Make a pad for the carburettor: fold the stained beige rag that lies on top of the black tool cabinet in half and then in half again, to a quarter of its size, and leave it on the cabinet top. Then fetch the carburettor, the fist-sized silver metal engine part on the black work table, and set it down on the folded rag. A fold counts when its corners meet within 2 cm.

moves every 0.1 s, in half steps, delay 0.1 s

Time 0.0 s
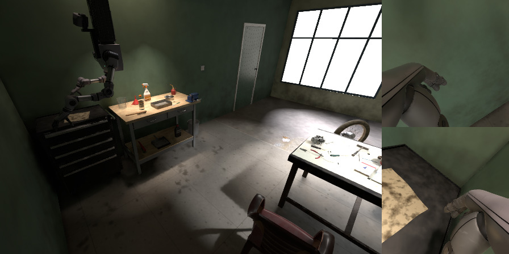C529 R159672741500600500424500435096t515488623i526605624m505606625r484606622l460602603e237623813 L243671553500600500576500565096t515512623i526395624m505394625r484394622l460398603e307624635

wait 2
Lr501511501l500502501
Lr504542494l505524507
Lr505563467l511553495
Lr503550447l512560467
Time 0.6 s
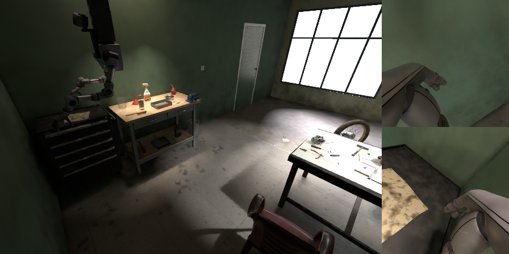C529 R159672741500600500424500435096t515488623i526605624m505606625r484606622l460602603e237623813 L243671553500600500576500565096t515512623i526395624m505394625r487424620l464414609e307624635

Lr501521458l507537454
Lr500503480l501510466
Lr500501493l499498485
Lr500500495l500499494
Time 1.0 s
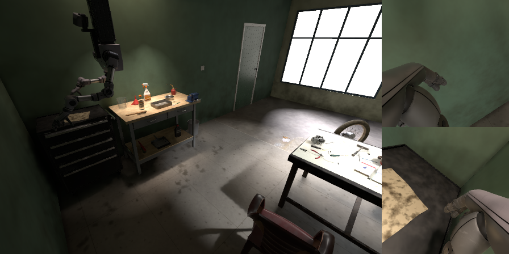C529 R159672741500600500424500435096t515488623i526605624m505606625r484606622l460602603e237623813 L243671553500600500576500565096t515512623i526395624m505394625r489460571l473463564e307624635

hold
Rr501490501l500498501
Rr504458494l505476507
Rr505437467l511447495
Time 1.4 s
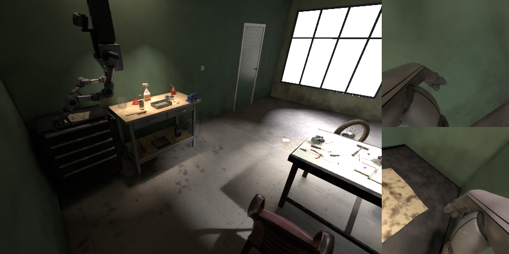C529 R159672741500600500424500435096t515488623i526605624m505606625r485599623l461600604e237623813 L243671553500600500576500565096t515512623i526395624m505394625r489460566l473462560e307624635

Rr503450447l512440467
Rr501479458l507463454
Rr500497480l501490466
Rr500499493l499502485
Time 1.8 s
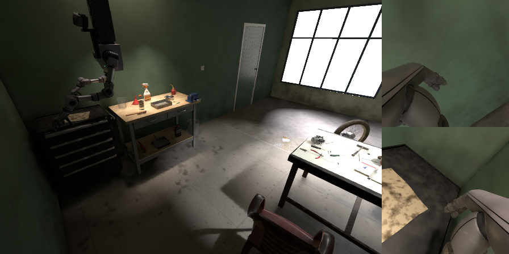C529 R159672741500600500424500435096t515488623i526605624m505606625r489540572l473536569e237623813 L243671553500600500576500565096t515512623i526395624m505394625r489460566l473462560e307624635

Rr500500495l500501494
R490504494500502500500t500503501i500497501m500496500 L490498503t500497501i500503501m500504500
R472508485500506500500t500507501i499493501m500493500 L476498506502498499500t500493501i499507501m500507500
R451512469499512503500t500510501i499490501m500490500 L456494511503496501500t500490501i499510501m500510500
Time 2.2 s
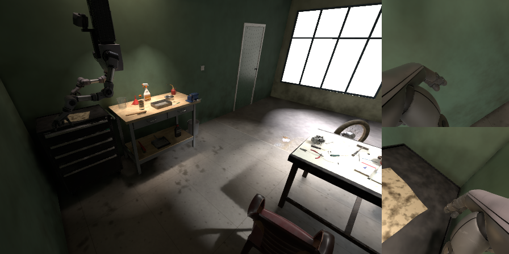C529 R158673740500600500423500436096t515489623i526604625m505604625r489540567l473538560e237624812 L242670554500600500576500565096t515511623i526396625m505396625r489460566l473462560e306624635

R433516458497518504500t500511501i499490500m500490500 L439492517503496501500t500489500i499510500m500510500
R429518444499518503500t500510500i499491500m500489500 L428488521503496501500t500490500i499509500m500511500
R424516431499516503500t500510500i499490500m500489500 L419486526505496502500t500490500i499510500m500511500
R433508417498514501500t500504500i500499500m500498500l500500499 L419482526t500494500i500504500m500505500
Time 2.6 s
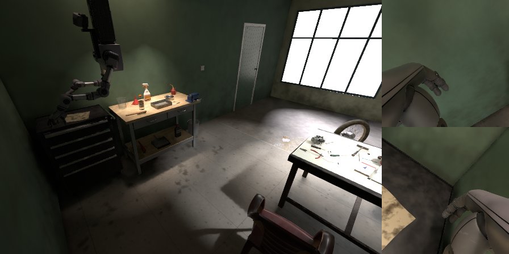C529 R143676730499600499416498446072t515503625i524590626m505591625r489540566l473538560e232632794 L228668558499600503574499567072t515497624i524410626m505410625r489460566l473462560e295623637

R444502412497512499500t500514500i500494500m500493500r500500497l500500498 L421478529502498499500t500495500i500503500m500504500
R452496406498508496500t500502500i500499500m500498500r500500499l500500499 L422476531502498499500t500497500i500500499
R460490404498506496500t500501500i500497500m500497500l500500501 L428474530t500489500i500504500m500505500r500500498l500500498
R466482398r500500502l500500501 L430472531t500499500i500502500m500501500r500500499l500500499
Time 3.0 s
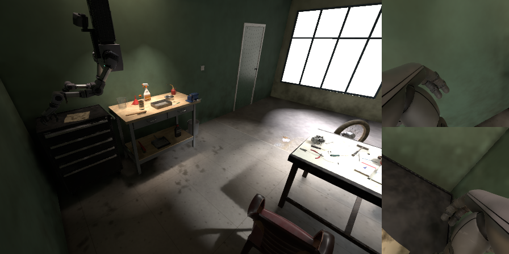C529 R130676708501600497412499453059t515510625i524585626m505585625r489540565l473538559e221634762 L209663565499600505573497568058t515489624i524415625m505416625r489460566l473462559e278618641

R473476399499500498500r500500501 L433472532i500501500r500500501
R481472402498498496500 L438472532502500499500r500500501l500500501
R486466402 L439470534
R490460402499496498500 L442468532500502500500t500501500
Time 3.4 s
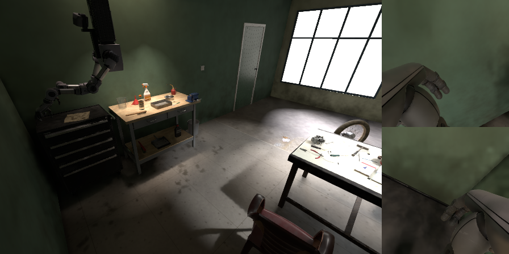C529 R126671689503600496412501453060t515509625i524585626m505585625r489540566l473538559e216630746 L196657571499600505573497568059t515490624i524416625m505416625r489460566l473462559e269614644

R494458404499494498500 L447470532
R498454404500492500500 L447466532498502501500
R503450409500492500500 L448466531497502499500
R508446410502490499500 L452466533
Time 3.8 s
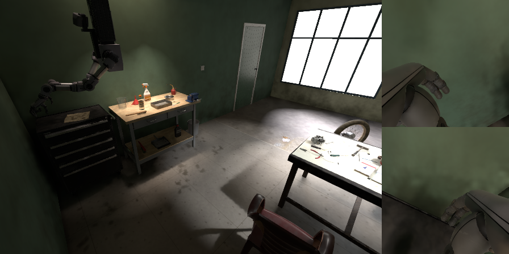C529 R125660665504600496415502448060t515509625i524585626m505584625r489540566l473538559e210619725 L183649579500600504574497567059t515490624i524416625m505416625r489460566l473462560e259607649

R511442411503490501500 L452464533497502499500
R514440417502490504500 L454464533497504499500
R519438418502490504500 L456466536
R518436421502490504500 L456464533498502501500
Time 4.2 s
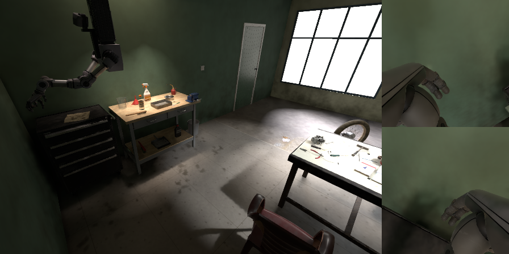C529 R128649649503600498418502442060t515509625i524585626m505584625r489540566l473538559e209611715 L174642586500600503575498566059t515490624i524416625m505416625r489460566l473462560e253603652

R519438423502490504500 L460466532497502499500
R517448437502490504500 L467470528497502499500
R514460452501492502500 L475478522497502499500
R509478473 L485486514
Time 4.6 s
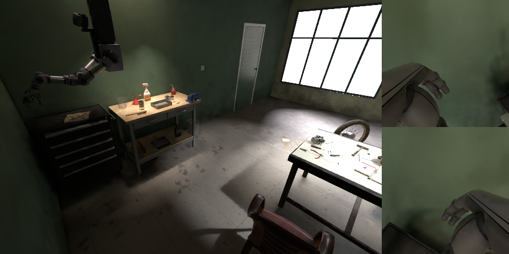C529 R132636633501600500423501436060t515509625i524585626m505584625r489540566l473538559e208600704 L166635592501600501576499565059t515490624i524416625m505416625r489460566l473462560e248598655

R503490489500498500500
hold
R500500500 L500502500
hold
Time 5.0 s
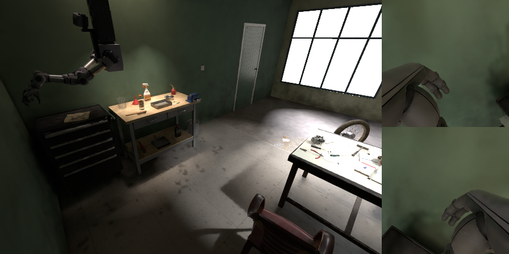C529 R132634631501600500424501435060t515509625i524585626m505584625r489540566l473538559e208597702 L164634593501600501576499565059t515490624i524416625m505416625r489460566l473462560e247596656

hold
B497500498
B488498493
B475496487
B463495480
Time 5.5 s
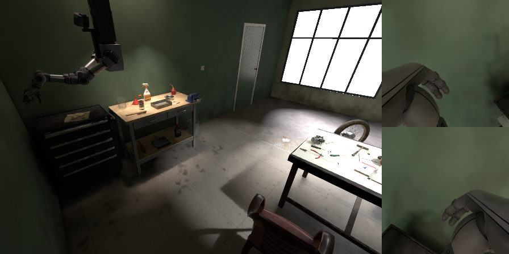C529 R133634635501600500423501436060t515509625i524585626m505584625r489540566l473538559e209597704 L165634597501600501577499564059t515490624i524416625m505416625r489460566l473462560e247596658

B453495475
B446494471
B441493468
B438493466
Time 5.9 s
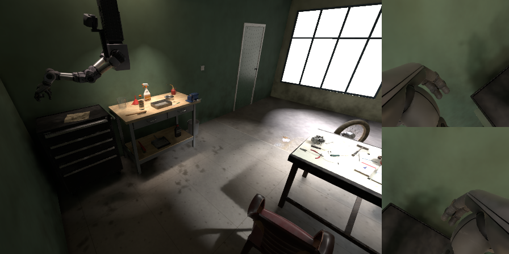C529 R141634664501600500418501443060t515509625i524585626m505584625r489540566l473538559e221597724 L170634623501600501582499557059t515490624i524416625m505416625r489460566l473462560e256596675

B437493465
B438493466
B443493469
B451494473
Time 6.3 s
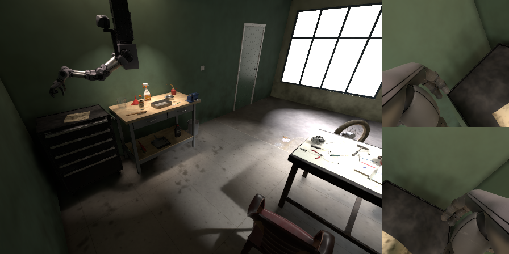C529 R154634700501600500413501452060t515509625i524585626m505584625r489540566l473538559e240597751 L178635656501600501587498548059t515490624i524416625m505416625r489460566l473462560e269596699

B460495478
B471497484
B481498490
hold
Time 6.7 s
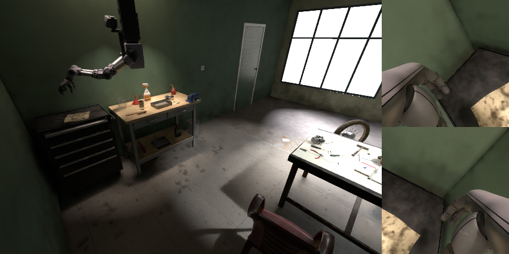C529 R164634720501600500410501457060t515509625i524585626m505584625r489540566l473538559e255597768 L186635675501600500590499543059t515490624i524416625m505416625r489460566l473462560e280596714

hold
B500500500
E509498
E530493
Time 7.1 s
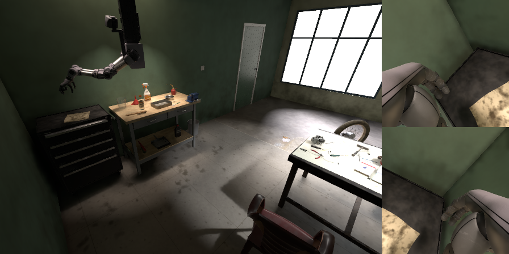C529 R165634720501600500410501457060t515509625i524585626m505584625r489540566l473538559e256597769 L186634675501600500590499543059t515490624i524416625m505416625r489460566l473462560e281596715

E562485
E595477
E622470
E639466
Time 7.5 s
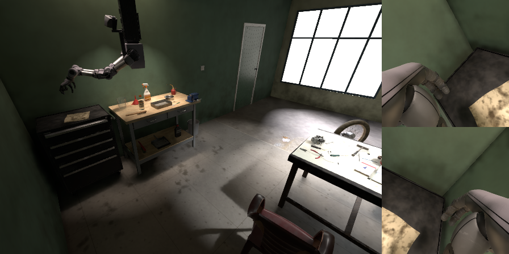C529 R165634721501600500410501457060t515509625i524585626m505584625r489540566l473538559e256597769 L186634676501600500590499543059t515490624i524416625m505416625r489460566l473462560e282596715

E646464
E641465
E622470
E593477
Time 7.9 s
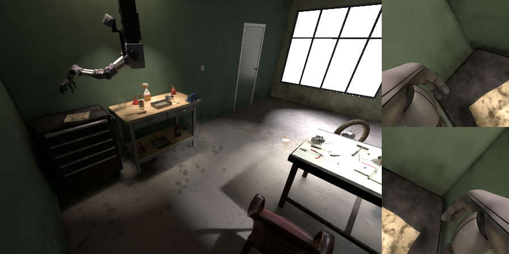C529 R165634721501600500410501457060t515509625i524585626m505584625r489540566l473538559e256597769 L186634676501600500590499543059t515490624i524416625m505416625r489460566l473462560e282596715

E559486
hold
hold
hold
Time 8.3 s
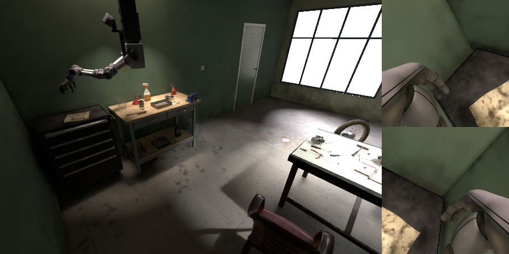C529 R165634721501600500410501457060t515509625i524585626m505584625r489540566l473538559e256597769 L186634676501600500590499543059t515490624i524416625m505416625r489460566l473462560e282596715

hold
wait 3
R500504500 L500504500
R500512500e500514500 L500512500e500512500
R500524500e500526500 L500522500e500524500
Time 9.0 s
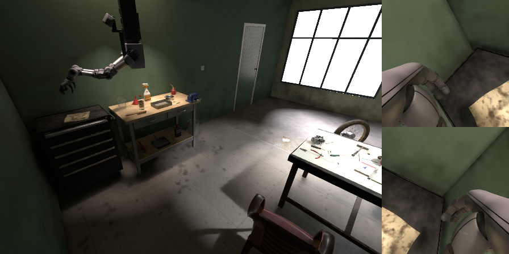C529 R165634721501600500410501457060t515509625i524585626m505584625r489540566l473538559e256597769 L186635676501600500590499543059t515490624i524416625m505416625r489460566l473462560e282596715

R502532501e500534500 L502532501e500534500
R500538500e500538500 L500538500e500538500
R500548500e502544501 L500550500e500542500
R500554500e501544503 L500554500e502544501
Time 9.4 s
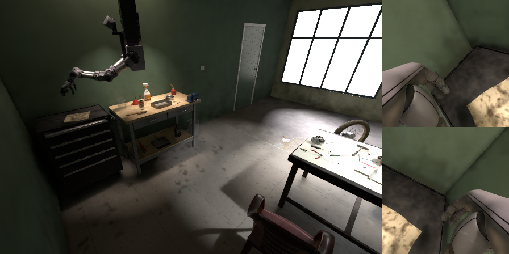C529 R165641721501600500410501457060t515509625i524585626m505584625r489540566l473538559e256604769 L186641676501600500590499543059t515490624i524416625m505416625r489460566l473462560e282603715

R500548500e500542500 L500546500e502542501
R500542500e500542500 L500540500e500542500
R500540500e500544500 L500540500e500542500
R500542500e500544500 L500542500e500542500
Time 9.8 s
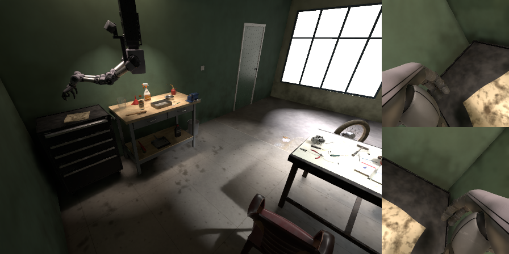C529 R165652721501600500410501457060t515509625i524585626m505584625r489540566l473538559e256613770 L186652676501600500590499543059t515490624i524416625m505416625r489460566l473462560e282613715

R500540500e500542500 L500542500e500542500
R500542500e500542500 L500542500e500542500
R500540500e500540500 L500540500e500540500
R500542500e500542500 L500542500e500542500
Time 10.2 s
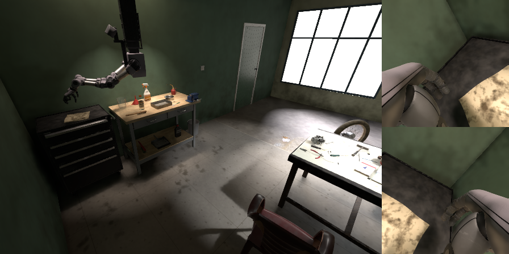C529 R165661721501600500410501457060t515509625i524585626m505584625r489540566l473538559e256623770 L186661676501600500590499543059t515490624i524416625m505416625r489460566l473462560e282622715

R500542500e500544500 L500542500e500544500
R500542500e500544500 L500542500e500544500
R500542500e500544500 L500542500e500544500
R500542500e500542500 L500542500e500542500
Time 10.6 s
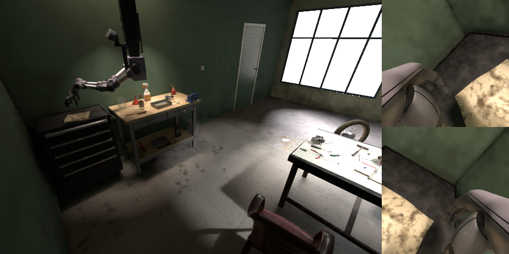C529 R165671721501600500410501457060t515509625i524585626m505584625r489540566l473538559e256632769 L186671676501600500590499543059t515490624i524416625m505416625r489460566l473462560e282632715

R500544500e500542500 L500542500e500542500
R500542500e500542500 L500542500e500542500
R500542500e500544500 L500542500e500544500
R500542500e500544500 L500544500e500544500
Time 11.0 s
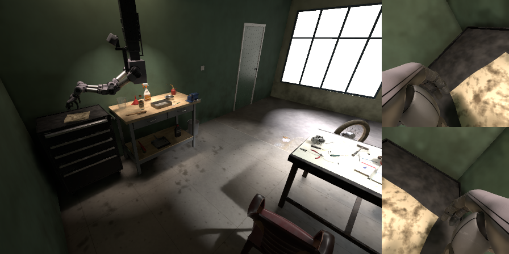C529 R165680721501600500410501457060t515509625i524585626m505584625r489540566l473538559e256641769 L186680676501600500590499543059t515490624i524416625m505416625r489460566l473462560e282641715

R500542500e500544500 L500542500e500544500
R500538500e500542500 L500536500e500542500
R500528500e500536500 L500526500e499536502
R500516500e500524500 L500518500e500524500
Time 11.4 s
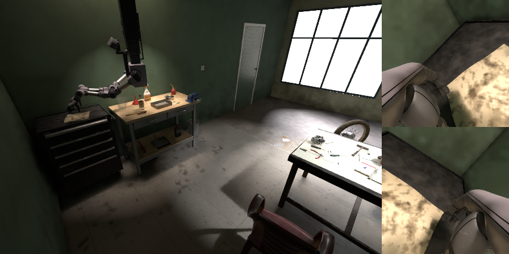C529 R165689721501600500410501457060t515509625i524585626m505584625r489540566l473538559e256651769 L186689676501600500590499543059t515490624i524416625m505416625r489460566l473462560e282651715

R500506500
hold
hold
hold
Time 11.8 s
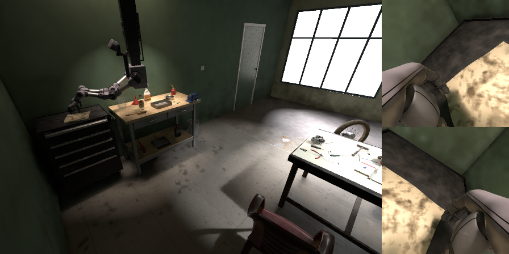C529 R165691721501600500410501457060t515509625i524585626m505584625r489540566l473538559e256654769 L186691676501600500590499543059t515490624i524416625m505416625r489460566l473462560e282654715

R500502500
R498504499 L500504500
R496516498 L499518497
R497532496 L498534495
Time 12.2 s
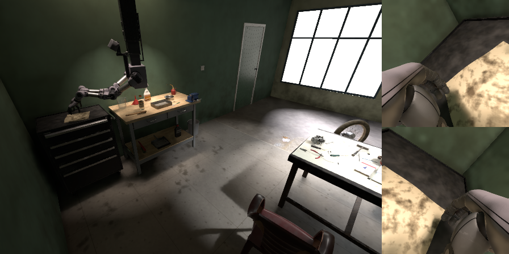C529 R164693720501600500410501457060t515509625i524585626m505584625r489540566l473538559e256654769 L186693676501600500590499543059t515490624i524416625m505416625r489460566l473462560e282654715

R496552494 L497552492
R496564494 L496562489
R495558496 L497558492
R496544498 L499544497
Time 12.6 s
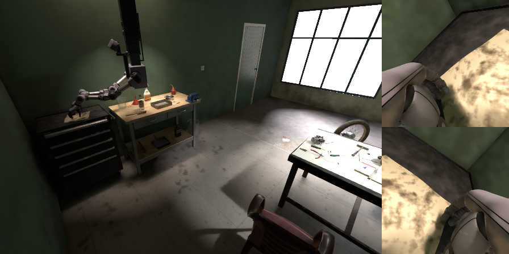C529 R164705719501600500410501457060t515509625i524585626m505584625r489540566l473538559e255653770 L185705674502600501590498543059t515490624i524416625m505416625r489460566l473462560e282653712

R498530499 L498530499
R500522500 L500522500
R501512498 L501510498
hold
